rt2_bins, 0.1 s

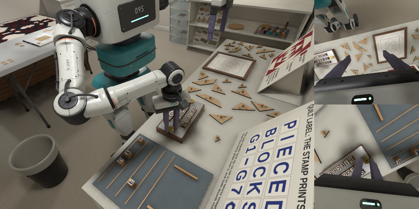R 418 -153 827, 0 0 -100, -59 -81 0, 25. L 339 340 1037, 0 0 -100, 0 100 0, 128. Base. Camera 691 -540 1387, -49 56 -67, 77 63 -4

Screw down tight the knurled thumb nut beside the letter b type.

0 128 128 128 128 128 90 224 128 128 128 128 128 128 0 128 128 128
